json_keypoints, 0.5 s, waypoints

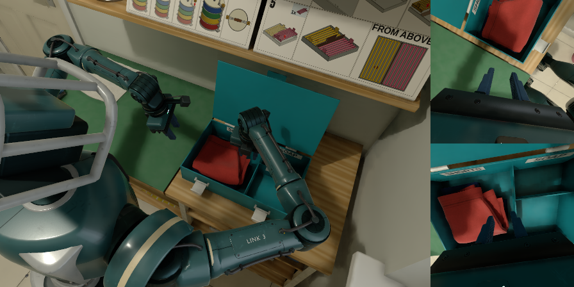R 497 -176 888, 14 2 -99, 24 -97 1, 35. L 390 46 964, 22 -14 -96, -91 -39 -15, 35. Base. Camera 7 -378 1679, 48 33 -82, 57 -82 1
{"right": {"points": [480.6, -178.5, 1007.0, 490.8, -149.1, 887.9, 503.9, -202.7, 888.6]}, "left": {"points": [363.2, 62.6, 1080.1, 365.1, 34.9, 960.2, 415.2, 56.6, 968.7]}, "base": [0.0, 0.0, 0.000]}

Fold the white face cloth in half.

{"right": {"points": [461.5, -146.2, 1034.5, 463.7, -120.2, 914.2, 493.1, -166.8, 917.3]}, "left": {"points": [373.8, 99.5, 1073.3, 373.1, 75.5, 952.5, 424.4, 94.3, 961.1]}, "base": [0.0, 0.2, 0.000]}
